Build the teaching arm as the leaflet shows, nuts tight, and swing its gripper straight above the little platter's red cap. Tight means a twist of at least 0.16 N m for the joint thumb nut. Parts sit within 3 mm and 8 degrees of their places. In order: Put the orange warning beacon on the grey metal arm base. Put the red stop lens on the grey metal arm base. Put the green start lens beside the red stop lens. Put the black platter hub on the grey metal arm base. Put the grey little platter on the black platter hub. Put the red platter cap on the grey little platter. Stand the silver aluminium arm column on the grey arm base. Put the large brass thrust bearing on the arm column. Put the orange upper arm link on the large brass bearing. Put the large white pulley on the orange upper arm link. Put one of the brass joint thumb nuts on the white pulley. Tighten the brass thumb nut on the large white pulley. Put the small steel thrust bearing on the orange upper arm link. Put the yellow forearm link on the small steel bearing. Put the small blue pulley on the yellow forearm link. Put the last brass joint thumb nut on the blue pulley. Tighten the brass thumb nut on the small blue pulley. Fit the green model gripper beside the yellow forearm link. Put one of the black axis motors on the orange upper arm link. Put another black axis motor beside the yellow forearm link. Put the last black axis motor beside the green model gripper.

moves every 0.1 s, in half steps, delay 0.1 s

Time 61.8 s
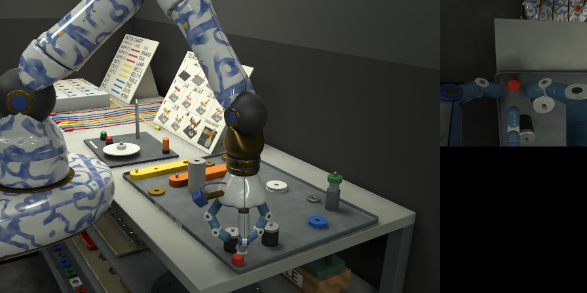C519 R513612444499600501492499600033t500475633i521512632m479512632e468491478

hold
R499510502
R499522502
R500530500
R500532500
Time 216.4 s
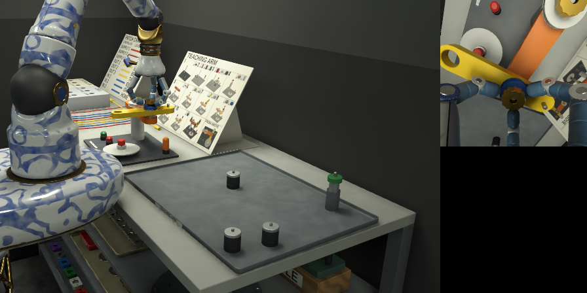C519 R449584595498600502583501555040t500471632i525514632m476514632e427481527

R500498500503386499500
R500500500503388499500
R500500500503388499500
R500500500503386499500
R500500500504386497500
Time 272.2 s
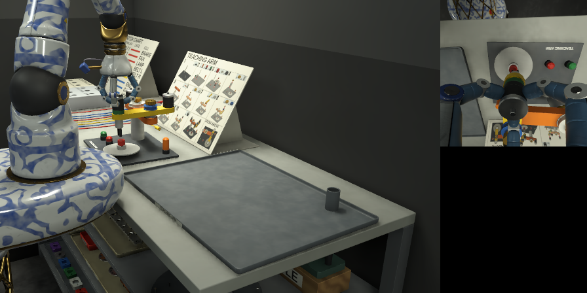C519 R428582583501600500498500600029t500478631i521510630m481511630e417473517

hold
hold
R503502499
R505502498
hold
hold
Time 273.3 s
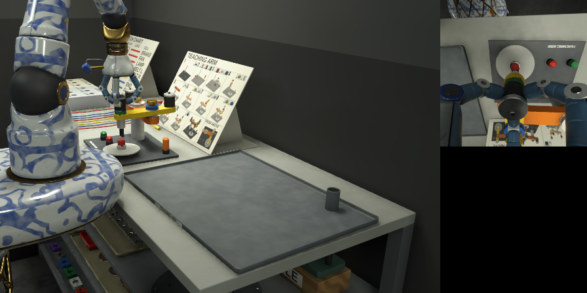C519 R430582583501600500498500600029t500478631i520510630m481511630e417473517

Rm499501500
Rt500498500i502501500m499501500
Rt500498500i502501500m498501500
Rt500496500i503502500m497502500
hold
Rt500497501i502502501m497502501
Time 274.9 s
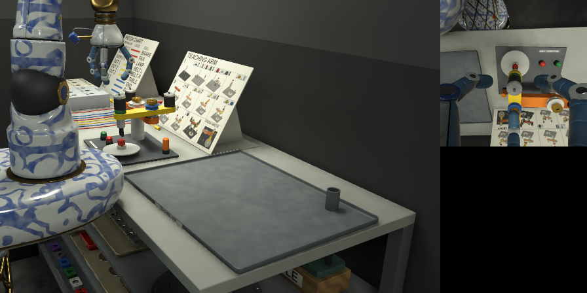C519 R423560578501600501498500600071t500456645i538522645m462522644e414469503

R472448480
R480464487497500501500t500499499
R489476492t500499499
hold
R498496499
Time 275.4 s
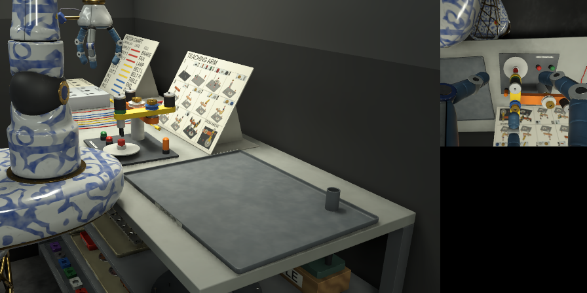C519 R417549574500600500498500600080t500452646i542524647m458524647e412467495

hold
hold
hold
hold
hold
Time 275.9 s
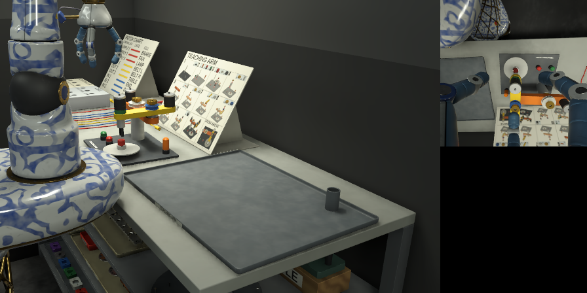C519 R417548574500600499498501600080t500452646i542524647m458524647e412467495

hold
hold
hold
hold
hold
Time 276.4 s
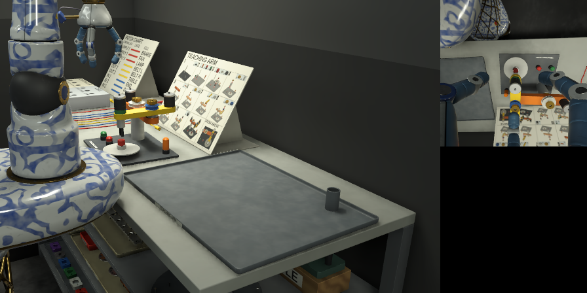C519 R417548574500600499498501600080t500452646i542524647m458524647e412467495

done
